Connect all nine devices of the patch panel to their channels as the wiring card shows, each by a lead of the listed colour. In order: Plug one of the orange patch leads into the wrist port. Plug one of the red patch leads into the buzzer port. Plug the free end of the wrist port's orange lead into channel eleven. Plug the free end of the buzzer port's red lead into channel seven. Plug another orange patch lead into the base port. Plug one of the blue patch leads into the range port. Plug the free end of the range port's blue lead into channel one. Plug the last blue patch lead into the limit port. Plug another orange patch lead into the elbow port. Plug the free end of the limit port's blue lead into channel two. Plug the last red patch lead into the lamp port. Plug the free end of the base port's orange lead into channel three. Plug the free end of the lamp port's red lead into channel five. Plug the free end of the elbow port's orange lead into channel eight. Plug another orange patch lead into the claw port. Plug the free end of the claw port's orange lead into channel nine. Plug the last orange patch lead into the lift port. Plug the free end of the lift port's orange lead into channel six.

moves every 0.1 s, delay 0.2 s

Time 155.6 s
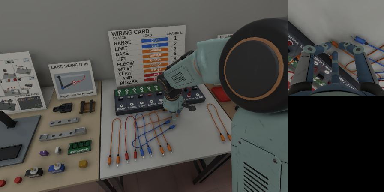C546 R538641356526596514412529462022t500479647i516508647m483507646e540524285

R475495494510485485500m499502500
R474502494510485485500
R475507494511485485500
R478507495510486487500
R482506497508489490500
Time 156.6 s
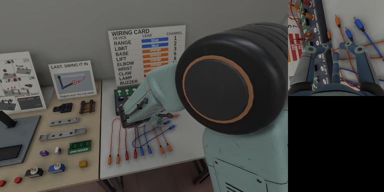C546 R518640353547571553453571447024t500480647i517509647m482510647e525525281

R501504513507497495500
R502508525513494490500
R502511524511495492500
R503511518507497496500
R504509511503498498500
R503507506501499499500
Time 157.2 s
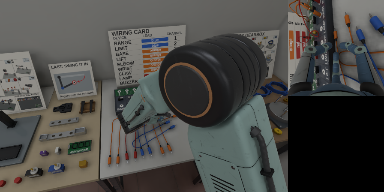C546 R520643361550559564464581454024t500480647i517510647m482510647e520531287

R502505503
R502503501500500500500
R505503498498501502500
R508502496495502504500
R511500495494502504500
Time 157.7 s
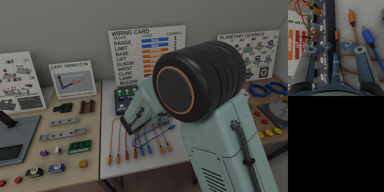C546 R521646364550556566466583455024t500480647i517510647m483509646e519535291

R514499495493502505500m501503501
R514499496493503505500
R512500497495504504500
R506500499497503502500m502502500
R502500500
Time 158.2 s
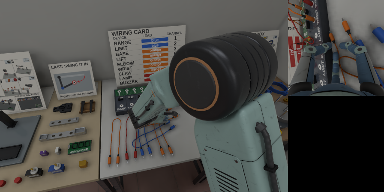C546 R527647362547567557457574449025t500480647i517509647m482510647e525530289

hold
hold
hold
hold
Rm501501500
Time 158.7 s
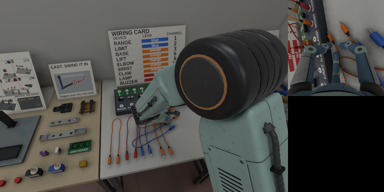C546 R528647361547569554454572448024t500480647i517509647m483511647e526529288

R500499502
R501496506
R504495510m501500500
R510497512m500499500
R515500511
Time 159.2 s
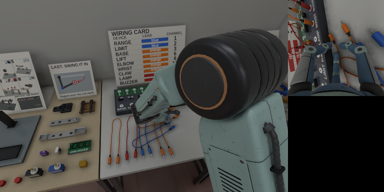C546 R529646362547569554454572448024t500480647i517509647m483511647e527529288

R516502507m499499500
R512503504
R505504502
R502503498499500501500
R502502494498499502500
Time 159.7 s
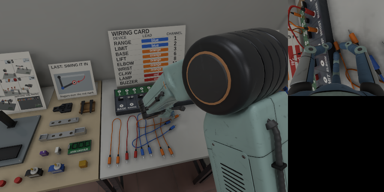C546 R535646367547570554454572448024t500480647i517509647m484511647e529530290

R502500491497498503500i500501500m499500500
R502499489497497503500
R501500491497498502500
R500500496
R500500499
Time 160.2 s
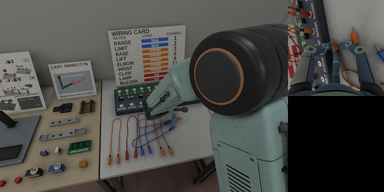C546 R536647363543573553453568444024t500480647i517510646m483510647e532527288

hold
hold
hold
hold
hold
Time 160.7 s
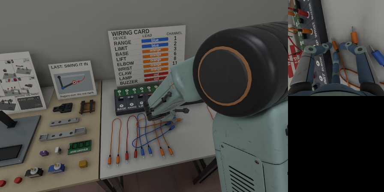C546 R536647362542574552453567443024t500480647i517510646m482510647e532527287

R501500502503505497500
R502500504506510495500
R501500505506512494500
R502501504506512494500
R501503503504507496500
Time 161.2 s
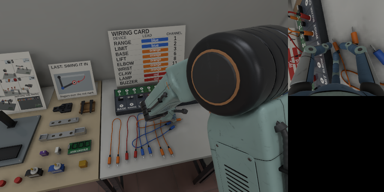C546 R537646363549570552451571449024t500480647i517510646m482510647e530529289

R501505501
R501504500
R501504500i501502501
hold
R501503501i502504502m501504501
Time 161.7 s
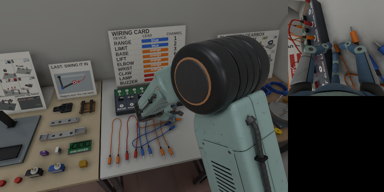C546 R538647364558564550451577459023t500480647i516508646m482508646e526533293

Ri502505502
Ri502506502m500505501
hold
Ri491497501m509497501
Ri484493493m516493494
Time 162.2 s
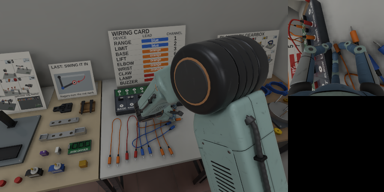C546 R538647364558564550451577459022t500480647i516507646m483507646e526533293

Rm514494493
Ri489498494m510499495
Ri490501496m509502497
Ri491502497m509502497
hold
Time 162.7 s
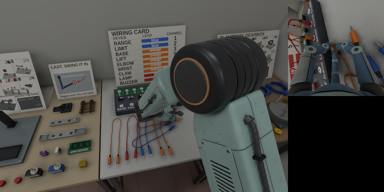C546 R538648364558564550451577459014t500480647i511502644m488504645e526534293

hold
hold
hold
R499494500501501501500
R497487500502501502500
R493480499504502506500
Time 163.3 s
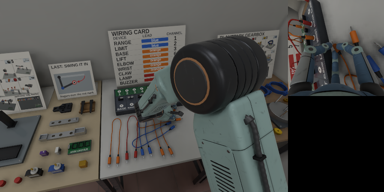C546 R538648364558564550451577459014t500480647i511503645m488504645e526533293

R489477499508505510500
R483477500512508515500
R478479501514509519500
R476481500514510521500
R476482500514510522500
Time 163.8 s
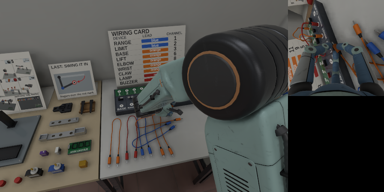C546 R532638364552566553437572472015t500480647i511503645m488506646e529527286

R476484500513510522500
R476485500512511522500
R475486501511511523500
R476488501510511523500
R475489500508511524500
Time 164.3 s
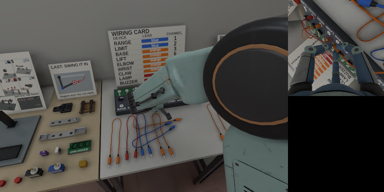C546 R519628365536569562410543504015t500480647i511503645m488506646e532521277

R474490500507511524500
R475492501507512524500
R475493501506512524500
R474495501504512524500
R474497501503512524500
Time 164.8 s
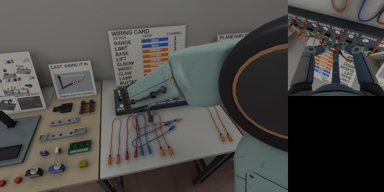C546 R504623365520571568405498530015t500480647i511503645m488506646e533519273

R473498500502513524500
R472499500501513524500
R473501501500513525500
R474503501499513524500
R473505501498513523500
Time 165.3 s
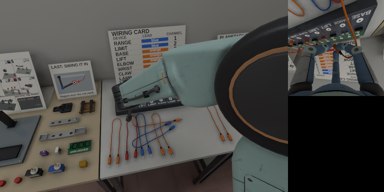C546 R489621366504572569426456550015t500480647i511503645m488507646e531519273

R473508501497513523500
R478512501497511519500
R484516501497508514500
R490517500498505508500
R496516500500502503500
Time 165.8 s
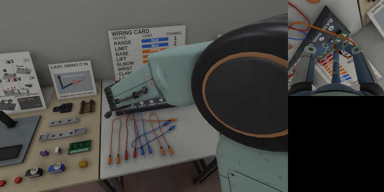C546 R474625366491573567464435567015t500480647i511503645m488507646e527522277

R499510500500500501500
hold
hold
hold
hold
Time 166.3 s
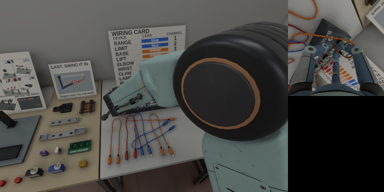C546 R471631366488574566472433569015t500480647i511503645m488507646e524525280

hold
hold
hold
hold
R499503501498500507500
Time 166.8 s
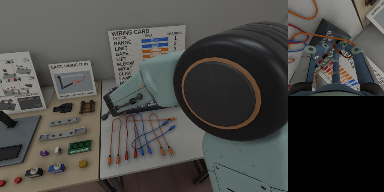C546 R472631366488574566472433569015t500480647i511503645m488507646e524525280

R499506501496500512500
R501506501497500508500
R500504501
R500503501
R500503500
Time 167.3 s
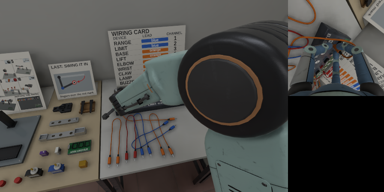C546 R471633367480575564480433572015t500480647i511503645m488507646e525525280

R500504500
R500504500
hold
R500501500
hold
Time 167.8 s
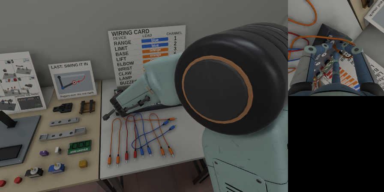C546 R471635367480575564480433572015t500480647i511503645m488507646e525525282

hold
hold
hold
hold
hold
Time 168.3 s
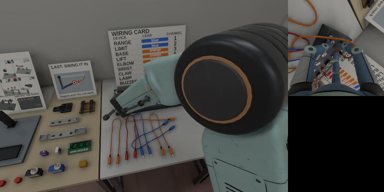C546 R471635367480574564480433572015t500480647i511503645m488507646e525525282

hold
R500503500500500501500
R500505500
R500506500
R500506500
R500505500
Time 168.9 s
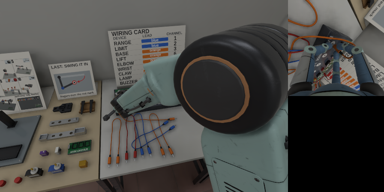C546 R471636367479574564480433572015t500480647i511504645m488508646e524526282

Rt500498501
Ri492498496
Rm507498497
hold
Rt500496501
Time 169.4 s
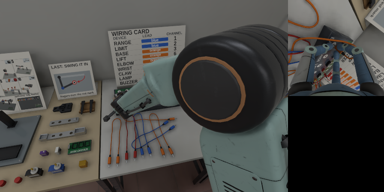C546 R471637367479574564480433572013t500482646i510505645m489508646e524526283

hold
hold
R501502499502500500500
R501501498
R501501498497500499500
